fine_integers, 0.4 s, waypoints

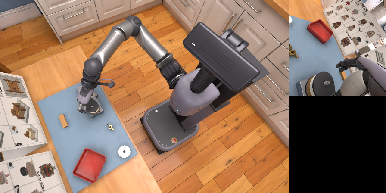R 501 -183 919, 0 0 -100, 89 46 0, 75, tips 12 -5 104, 20 83 105, 6 83 105, -8 34 55. Base. Camera 442 142 1640, -23 -31 -92, -87 49 6
50102,-18269,91882,-16355,-26791,-38,7519,1244,-485,10429,2021,8308,10528,575,8280,10529,-846,3368,5508,0,0,0

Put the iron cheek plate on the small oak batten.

50306,-18515,89055,-16352,-26796,-49,6965,1244,15,10429,2021,7908,10528,575,7880,10529,-847,3390,5494,-2,4,2
